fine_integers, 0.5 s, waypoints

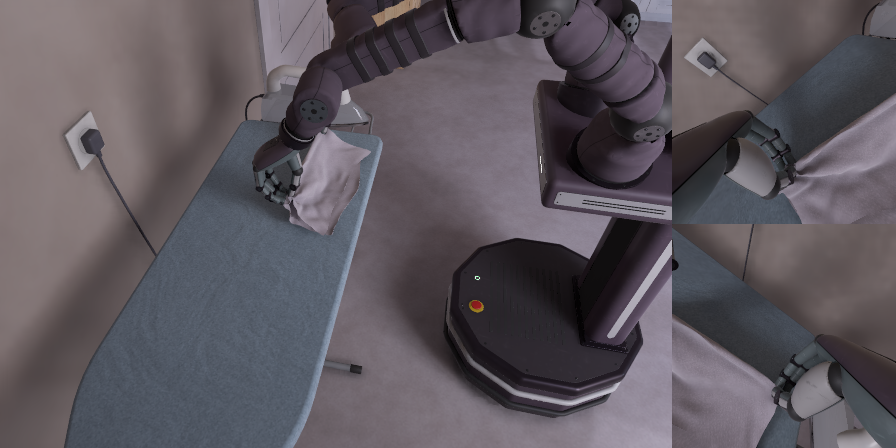R 694 155 944, -15 0 -99, 99 -5 -15, 0, tips 18 42 138, 18 53 142, 5 44 139, -12 42 136, -27 45 121. L 710 387 944, -15 1 -99, -99 4 15, 0, tips 15 -38 139, 21 -51 141, 5 -48 140, -13 -45 136, -28 -47 121. Camera 437 1115 1622, 16 -69 -71, -97 -22 -1
69355,15497,94409,-21956,-20873,1632,0,1779,4191,13765,1787,5329,14239,467,4432,13912,-1233,4239,13601,-2750,4510,12108,70971,38686,94380,20998,-21978,-1656,0,1529,-3787,13851,2130,-5093,14082,456,-4780,13952,-1256,-4459,13569,-2768,-4700,12094

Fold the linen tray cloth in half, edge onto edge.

71554,15415,91916,-21617,-20562,2182,0,1904,6860,12414,1843,2978,13088,443,3828,13525,-1232,4305,13602,-2750,4581,12108,73026,38521,91902,20634,-21610,-2294,0,1656,-5199,13326,2009,-4039,13609,472,-4473,13810,-1257,-4454,13571,-2769,-4744,12097
